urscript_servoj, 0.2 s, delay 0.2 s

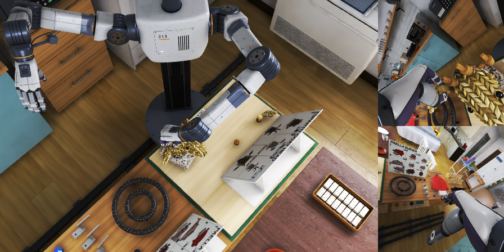R joints 11 109 29 96 107 -90 15, 416 -466 520, 0 0 -100, 100 0 0, 96, tips 15 -12 123, 21 106 124, 4 106 125, -13 107 122, -28 104 102. L joints 113 14 -124 85 -18 46 80, 514 -60 213, 19 -19 -96, 60 80 -4, 8, tips 15 -29 124, 17 -60 126, 6 -45 63, -10 -43 56, -22 -42 51. Torso joints 744. Base. Camera 1119 -25 1636, -43 3 -90, 10 99 -1
servoj([0.2007, 1.8949, 0.4995, 1.6792, 1.8646, -1.5713, 0.2566]) # right
rq_move(0) # right
set_thumb([0.015, -0.012, 0.123]) # right
set_index([0.021, 0.106, 0.124]) # right
set_middle([0.004, 0.106, 0.125]) # right
set_ring([-0.013, 0.107, 0.122]) # right
set_little([-0.028, 0.104, 0.102]) # right
servoj([1.9702, 0.2522, -2.1655, 1.4868, -0.3166, 0.8110, 1.3996]) # left
rq_move(233) # left
set_thumb([0.015, -0.029, 0.124]) # left
set_index([0.017, -0.060, 0.126]) # left
set_middle([0.006, -0.045, 0.063]) # left
set_ring([-0.010, -0.043, 0.056]) # left
set_little([-0.022, -0.042, 0.051]) # left
set_torso([0.744])
set_base([0.000, 0.000, 0.0000])

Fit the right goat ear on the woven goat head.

servoj([1.9700, 0.2527, -2.1654, 1.4876, -0.3168, 0.8098, 1.3992]) # left
rq_move(208) # left
set_thumb([0.015, -0.025, 0.124]) # left
set_index([0.015, -0.069, 0.125]) # left
set_middle([0.006, -0.044, 0.070]) # left
set_ring([-0.010, -0.041, 0.061]) # left
set_little([-0.022, -0.040, 0.055]) # left
set_base([0.000, 0.000, 0.0005])
